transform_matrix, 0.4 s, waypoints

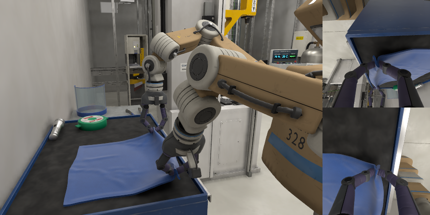R 393 -407 51, 3 0 -100, -100 0 -3, 1, tips 0 -10 144, 0 8 143. L 402 -117 51, 0 -50 -86, 100 0 -1, 2, tips 0 10 144, 0 -8 144. Camera 556 364 355, -23 -93 -27, -97 24 -1
right matrix: 0.002 -1.000 0.028 0.393 -1.000 -0.002 0.002 -0.407 -0.002 -0.028 -1.000 0.051; gripper: 0.001; thumb: 0.000 -0.010 0.144; index: 0.000 0.008 0.143
left matrix: -0.004 1.000 -0.004 0.402 0.864 0.001 -0.503 -0.117 -0.503 -0.005 -0.864 0.051; gripper: 0.002; thumb: 0.000 0.010 0.144; index: 0.000 -0.008 0.144

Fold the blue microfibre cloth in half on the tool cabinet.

right matrix: 0.003 -1.000 0.002 0.387 -1.000 -0.003 -0.001 -0.408 0.001 -0.002 -1.000 0.076; gripper: 0.000; thumb: 0.000 0.013 0.131; index: 0.000 -0.025 0.122
left matrix: 0.006 1.000 0.003 0.395 0.867 -0.003 -0.499 -0.117 -0.499 0.005 -0.867 0.076; gripper: 0.000; thumb: 0.000 -0.013 0.131; index: 0.000 0.025 0.122
